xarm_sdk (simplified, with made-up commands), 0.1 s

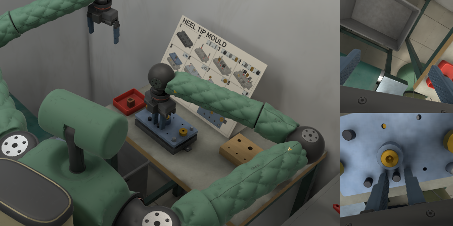R 535 53 65, 0 0 -100, -24 -97 0, 26. L 719 439 183, 1 0 -100, 0 -100 0, 110. Camera -594 -631 1283, 65 37 -66, 54 -84 6
right.set_servo_cartesian([534.9, 53.0, 64.6, 179.9, -0.3, -13.9])
right.set_gripper_position(197)
left.set_servo_cartesian([719.3, 438.7, 183.0, 180.0, -0.3, 0.0])
left.set_gripper_position(850)

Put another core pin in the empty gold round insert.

right.set_servo_cartesian([535.3, 51.3, 76.6, 180.0, -0.2, -13.8])
left.set_servo_cartesian([719.4, 438.7, 182.8, 180.0, -0.3, 0.0])
